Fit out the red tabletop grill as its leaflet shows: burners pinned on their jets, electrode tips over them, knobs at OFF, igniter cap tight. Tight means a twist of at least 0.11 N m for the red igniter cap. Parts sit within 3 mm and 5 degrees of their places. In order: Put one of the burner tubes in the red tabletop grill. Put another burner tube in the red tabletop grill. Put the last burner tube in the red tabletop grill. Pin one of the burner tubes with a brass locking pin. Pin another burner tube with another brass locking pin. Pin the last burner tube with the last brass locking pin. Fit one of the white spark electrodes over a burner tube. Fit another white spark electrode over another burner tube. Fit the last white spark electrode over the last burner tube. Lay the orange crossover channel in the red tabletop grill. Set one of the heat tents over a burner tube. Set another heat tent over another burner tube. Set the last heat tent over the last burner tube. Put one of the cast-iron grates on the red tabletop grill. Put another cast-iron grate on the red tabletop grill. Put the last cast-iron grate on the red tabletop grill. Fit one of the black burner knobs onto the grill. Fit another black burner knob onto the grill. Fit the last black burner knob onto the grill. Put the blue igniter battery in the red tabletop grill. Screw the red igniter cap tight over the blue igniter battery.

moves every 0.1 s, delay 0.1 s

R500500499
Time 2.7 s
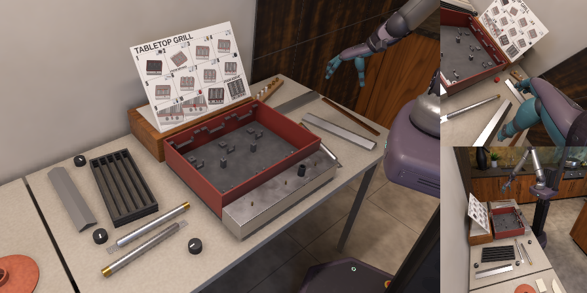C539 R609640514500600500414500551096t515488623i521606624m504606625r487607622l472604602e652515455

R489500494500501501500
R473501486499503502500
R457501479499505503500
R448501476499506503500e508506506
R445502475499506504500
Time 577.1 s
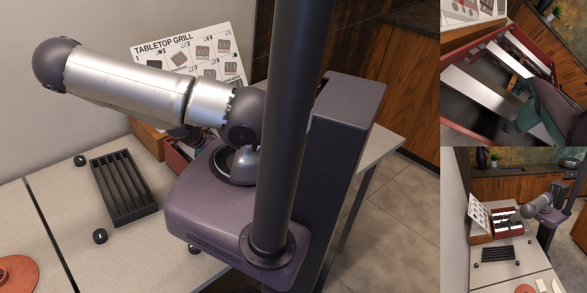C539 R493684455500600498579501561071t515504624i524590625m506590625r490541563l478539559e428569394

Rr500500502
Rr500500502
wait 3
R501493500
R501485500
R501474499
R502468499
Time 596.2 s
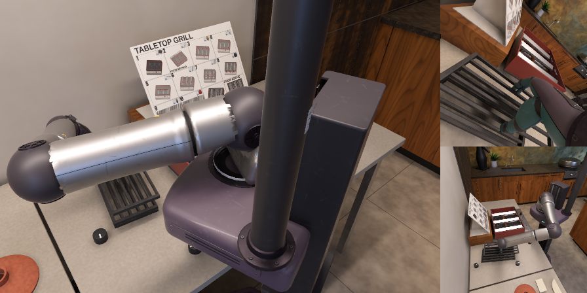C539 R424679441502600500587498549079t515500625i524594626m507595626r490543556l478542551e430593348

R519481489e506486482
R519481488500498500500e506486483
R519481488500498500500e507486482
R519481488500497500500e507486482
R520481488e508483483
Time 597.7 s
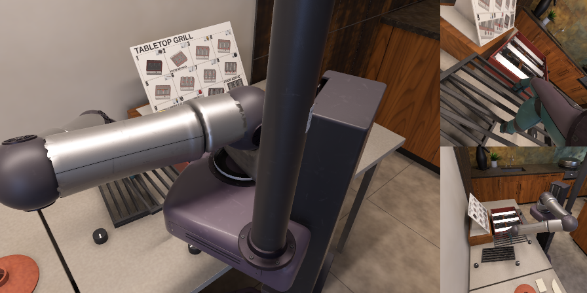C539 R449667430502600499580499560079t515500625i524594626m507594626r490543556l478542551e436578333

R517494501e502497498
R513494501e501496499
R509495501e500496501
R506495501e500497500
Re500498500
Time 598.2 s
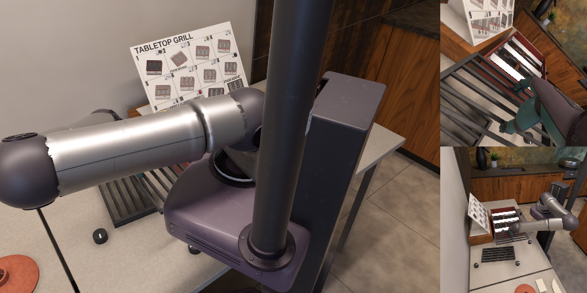C539 R454667430502600498579499561079t516500625i524594626m506594626r490543556l478542551e437576332

hold
hold
Rt500540496
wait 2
R506495501
R510495503
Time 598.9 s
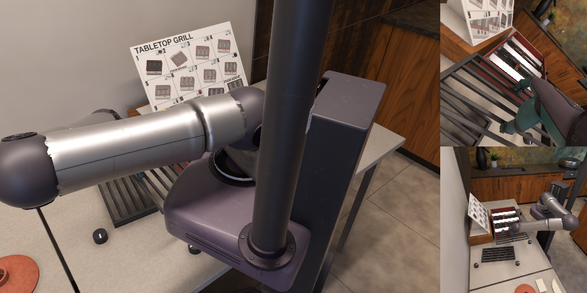C539 R454667431502600499579499561079t515500625i524594626m506594626r490543556l478542551e437576332

R513496504
R514496505
R514497505
R515496506
R517497509
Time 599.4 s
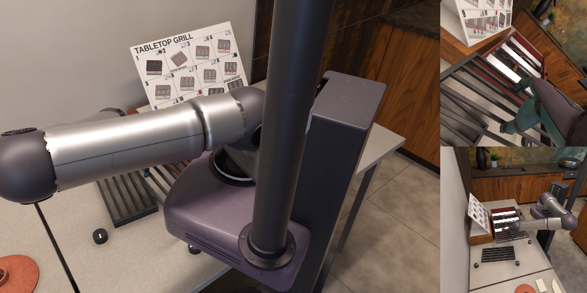C539 R459667432502600499579499561079t515500625i524594626m506594626r490543556l478542551e436575335

R520497511e494497513
R523497513e493497516
R525496514e492496518
R526496514500499500500e492495520
R527496514
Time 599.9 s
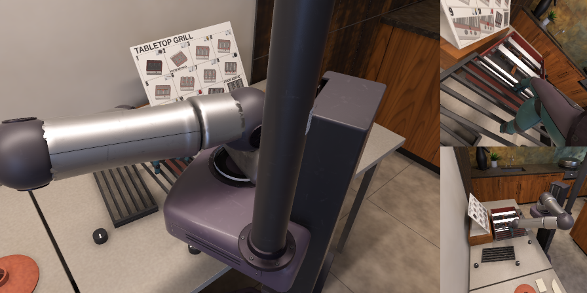C539 R466667436502600498579499561079t515500625i524594626m506594626r490543556l478542551e433575340

R527497514
R527497514
R526497515
R526496515500500499500
R527496517
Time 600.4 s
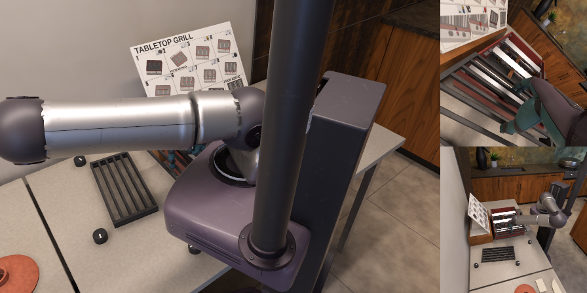C539 R477667442502600498579499562079t515500625i524594626m506594626r490543556l478542551e429571353

R528496518e494491537
R528497520e495489541
R528496521e496488544
R528496521e499486547
R529495521e501484549
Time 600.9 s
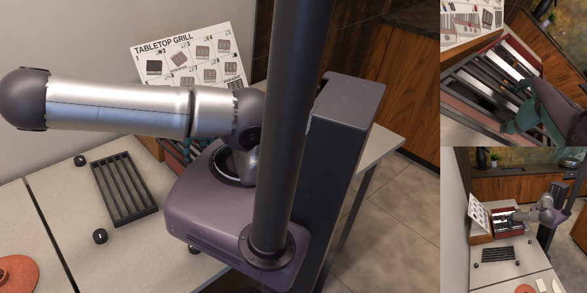C539 R487668449503600498579499562079t515500625i524594626m506594626r490543556l478542551e427568366

R529496521e504483550
R528495522e508482551
R528496522e512480552
R528496522e517479556
R528496522e522477557
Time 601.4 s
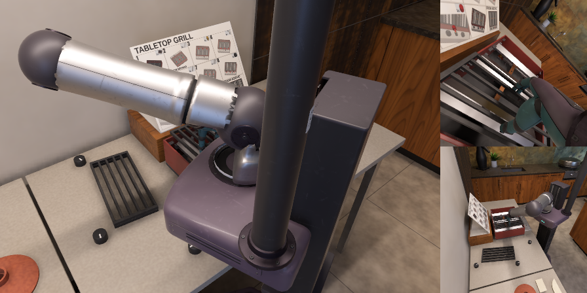C539 R497668457503600498579499562079t515500625i524594626m506594626r490543556l478542551e429562388

R527496521e526476555
R520496515e520482538
R512496508e512491520
Re504498505
Re501501500
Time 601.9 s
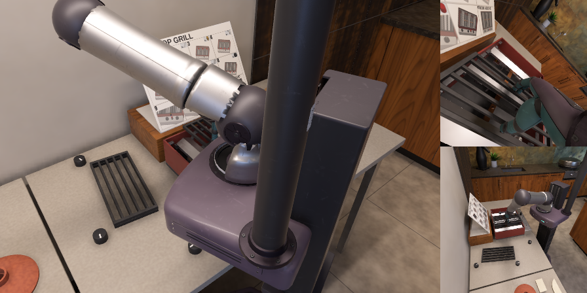C539 R507668465503600498579499562079t515500625i524594626m506594626r490543556l478542551e438553407

Re500502499
Re500502499
Re500502499
Re501501499
R502496498e501499499
Re502499501
Re502499501
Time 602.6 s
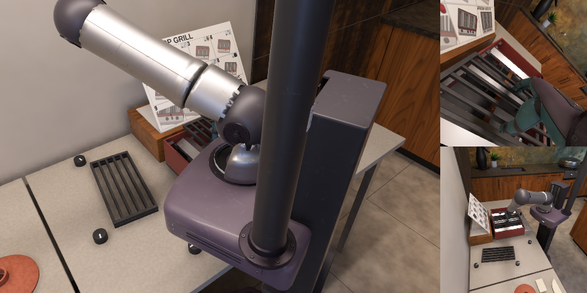C539 R506668465503600498579499562079t515500625i524594626m506594626r490543556l478542551e438553407

Re501501500
Re500502499
Re500502499
Re500502499
Re500502499
Re500502499
R507497502e513489514
R516497507e539470540
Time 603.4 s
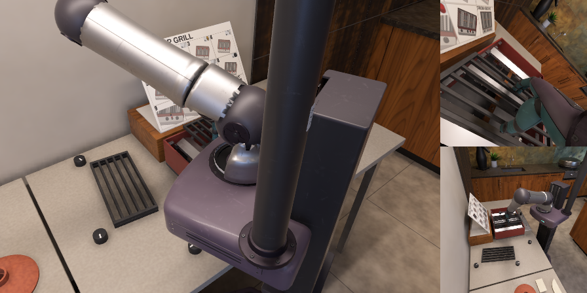C539 R507668465503600498579499562079t515500625i524594626m506594626r490543556l478542551e438552408

R524496514e558460555
R528496520e560467554
R530495522e551480543
R529496521e541490534
R529495520e536494528
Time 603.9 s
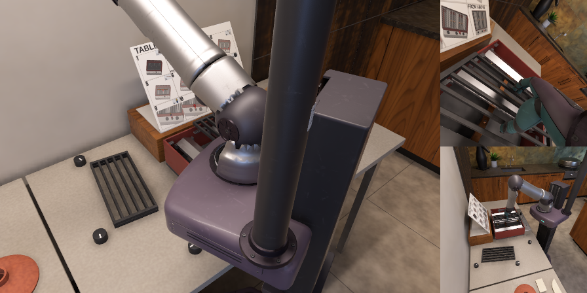C539 R516668471503600498579499562079t515500625i524594626m506594626r490543556l478542551e456541426

R529496519e533497524
R529496520e531499522
R529496520e529500520
R529496520e527502518
R528496520e524503516
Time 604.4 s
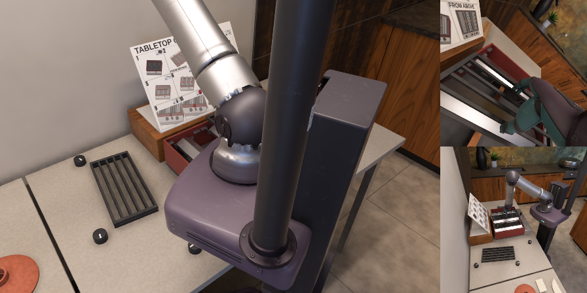C539 R527668480503600498579499562079t515500625i524594626m507594626r490543556l478542551e470539437

R527496520e522504514
R527496520e521505514
R525496518e519505512
R522496515e516506510
R518497513e514506509
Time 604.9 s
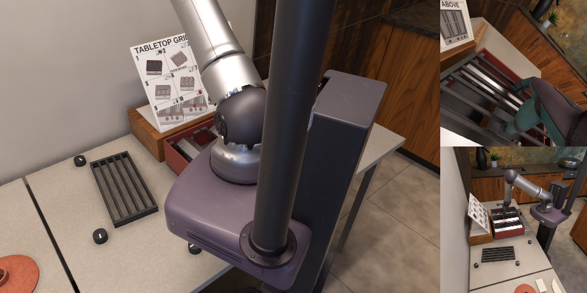C539 R538669488503600498579499562079t515500625i524594626m506594626r490543556l478542551e480540443

R517497512e512506508
R516498512t502541496m499480497e512506508
R517497511e512507507
R516497510e511506507
R513497508e509506506
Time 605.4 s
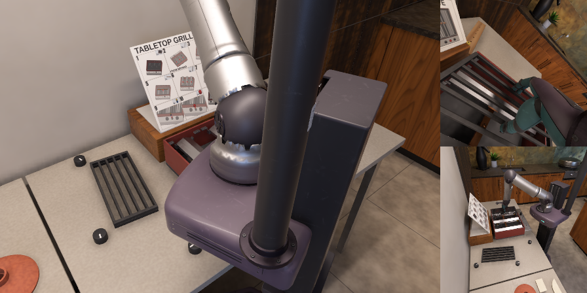C539 R545669494503600498579499562079t515500625i523594626m506594626r490543556l478542551e485543447

R510498506e507505505
R507498504e505505503
Re503504502
R503496501e501502501
Re500502500
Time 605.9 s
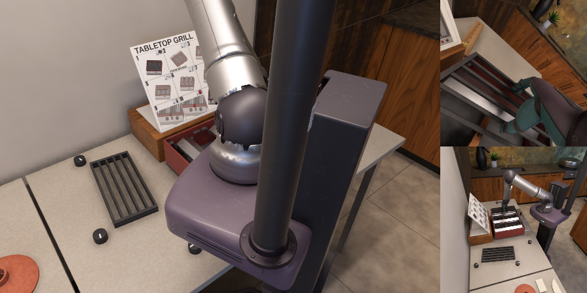C539 R548670496503600498579499562079t515500625i523594626m506594626r490543556l478542551e488544449

Re500501500
Re499501500
Re499501499
Re499501499
Re499501499
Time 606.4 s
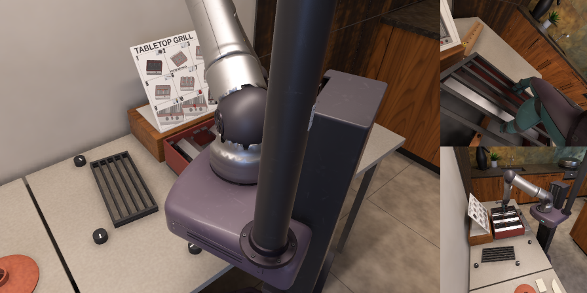C539 R548670497503600498579499562079t515500625i523594626m506594626r490543556l478542551e489544449

Re499501499
Re499501500
Re499501500
Re499501500
Re499501500
Re499501499
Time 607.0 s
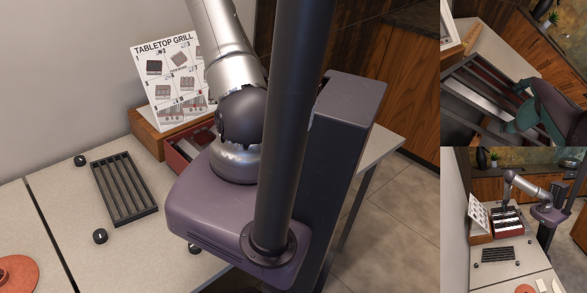C539 R548670497503600498579499562079t515500625i523594626m506594626r490543556l478542551e489544449

Re499501499
Re499501499
Re499501499
Re499501499
Re499501500
R501497499e501501501
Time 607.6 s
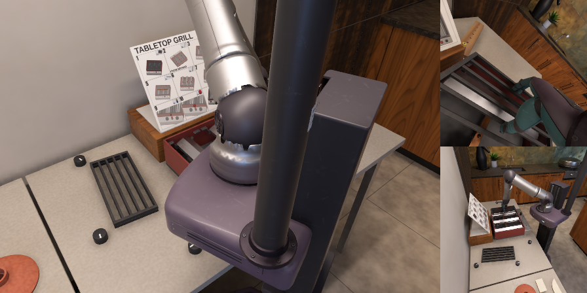C539 R548670497503600498579499562079t515500625i523594626m506594626r490543556l478542551e489544449

R500499499501499500500e504502502
R501501499e505503502
R501502499e505504503
R501502498e505505503
R501503498e505505503
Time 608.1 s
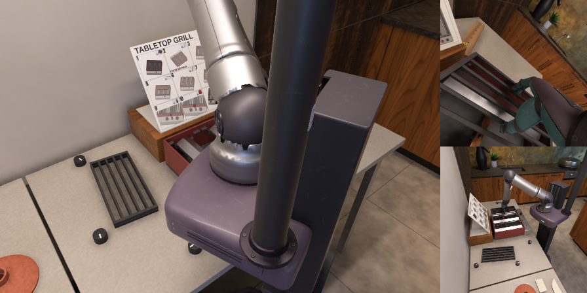C539 R548672497503600499578498562079t515500625i523594626m506594626r490543556l478542551e491545450

R500502498
R500502498
R501501499
hold
Rt500541496i500478500
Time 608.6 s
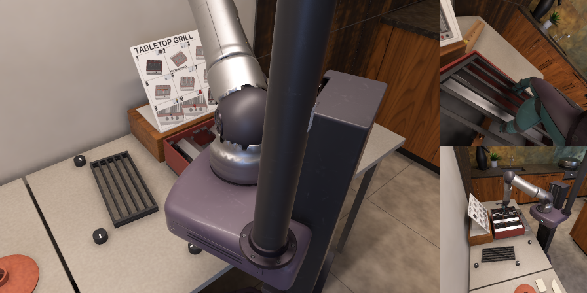C539 R548674497503600499578498562079t516500625i523594626m506594626r490543556l478542551e491547451

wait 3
R499495499
R498494499
R498493500
hold
hold
